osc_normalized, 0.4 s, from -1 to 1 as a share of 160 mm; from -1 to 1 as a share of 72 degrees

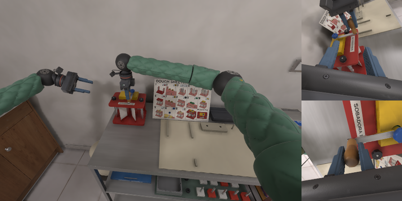R 818 -13 1122, -1 0 -100, 96 -29 0, 26. L 843 198 1196, -11 -94 -31, -79 27 -54, 50. Base. Camera 153 -14 1562, 79 -16 -59, -20 -98 0

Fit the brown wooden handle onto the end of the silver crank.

[-0.002, 0.002, -0.003, 0.006, 0.000, 0.000, 0.27, 0.002, 0.000, -0.001, 0.000, 0.000, 0.000, 0.09, 0.000, 0.000, 0.000]
